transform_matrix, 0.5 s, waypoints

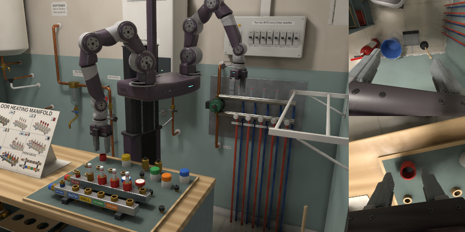R -20 -388 926, 0 0 -100, 97 26 0, 52. L 322 257 1154, 0 0 -100, 0 100 0, 94. Base. Camera 1166 -1248 1505, -62 73 -28, 76 65 0
right matrix: -0.260 0.966 0.004 -0.020 0.966 0.260 0.002 -0.388 0.001 0.004 -1.000 0.926; gripper: 0.052
left matrix: -1.000 0.000 -0.001 0.322 0.000 1.000 0.000 0.257 0.001 0.000 -1.000 1.154; gripper: 0.094
base: 0.000 0.000 0.000

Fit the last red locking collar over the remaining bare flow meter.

right matrix: -0.261 0.965 0.003 -0.018 0.965 0.261 0.002 -0.389 0.001 0.004 -1.000 0.904
left matrix: -1.000 0.000 -0.002 0.322 0.000 1.000 -0.001 0.257 0.002 -0.001 -1.000 1.154
